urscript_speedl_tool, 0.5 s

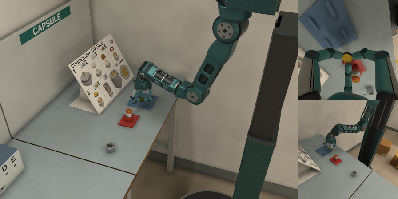R -38 989 1378, -6 100 3, 19 4 -98, 28, tips 0 -24 136, 17 10 137, -20 11 137. Base. Camera 1056, 0 58 81, 100 0 0

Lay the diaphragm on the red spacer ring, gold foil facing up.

speedl(in_tool([-0.133, 0.135, -0.025, 0.09, -0.17, 0.00]), a=5)
rq_move(233)
set_thumb([0.000, 0.000, 0.000])
set_index([-0.005, -0.003, -0.002])
set_middle([0.002, 0.000, -0.002])
set_base([0.000, 0.000, 0.000])
